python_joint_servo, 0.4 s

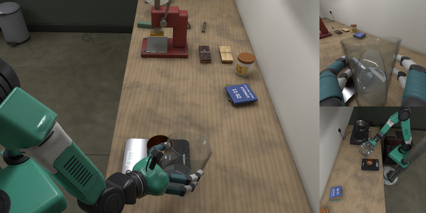R joints -36 24 131 115 53 -66, 350 436 158, 2 91 -41, 100 -2 1, 104, tips 19 -62 148, 18 58 147, -18 55 147, -18 -59 147. Torso joints 768. Camera 636 90 799, -52 50 -69, 69 73 0
arm.servo_j([-0.628, 0.417, 2.293, 2.003, 0.924, -1.150])
arm.gripper.move(0.104)
arm.move_thumb(0.019, -0.062, 0.148)
arm.move_index(0.018, 0.058, 0.147)
arm.move_middle(-0.018, 0.055, 0.147)
arm.move_ring(-0.018, -0.059, 0.147)
torso.move(0.768)

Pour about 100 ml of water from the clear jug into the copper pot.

arm.servo_j([-0.650, 0.513, 2.222, 2.151, 0.995, -1.222])
arm.gripper.move(0.090)
arm.move_thumb(0.019, -0.031, 0.149)
arm.move_index(0.017, 0.009, 0.141)
arm.move_middle(-0.019, 0.010, 0.140)
arm.move_ring(-0.019, -0.010, 0.141)
